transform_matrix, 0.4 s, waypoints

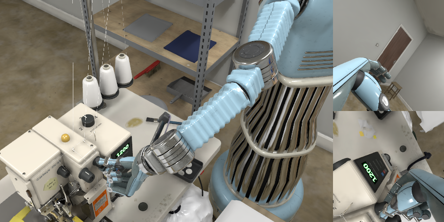R 404 -720 1000, -43 -90 -2, -5 5 -100, 0, tips 17 73 128, 19 105 127, 6 71 89, -9 64 66, -22 62 58. L 556 88 1232, 35 -90 -24, -94 -34 -11, 108, tips 16 -23 126, 25 -155 127, 7 -155 127, -11 -156 122, -28 -156 103. Camera 940 -666 1721, -70 13 -71, 15 99 3
right matrix: -0.903 -0.051 -0.427 0.404 0.425 0.049 -0.904 -0.720 0.067 -0.997 -0.023 1.000; gripper: 0.000; thumb: 0.017 0.073 0.128; index: 0.019 0.105 0.127; middle: 0.006 0.071 0.089; ring: -0.009 0.064 0.066; little: -0.022 0.062 0.058
left matrix: -0.017 -0.935 0.354 0.556 -0.265 -0.337 -0.904 0.088 0.964 -0.109 -0.242 1.232; gripper: 0.108; thumb: 0.016 -0.023 0.126; index: 0.025 -0.155 0.127; middle: 0.007 -0.155 0.127; ring: -0.011 -0.156 0.122; little: -0.028 -0.156 0.103

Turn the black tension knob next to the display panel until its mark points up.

right matrix: -0.903 -0.053 -0.427 0.404 0.425 0.048 -0.904 -0.720 0.068 -0.997 -0.021 1.000; gripper: 0.006; thumb: 0.013 0.069 0.128; index: 0.021 0.110 0.127; middle: 0.007 0.072 0.091; ring: -0.010 0.064 0.066; little: -0.021 0.062 0.058
left matrix: -0.017 -0.935 0.355 0.556 -0.265 -0.338 -0.903 0.088 0.964 -0.110 -0.242 1.232
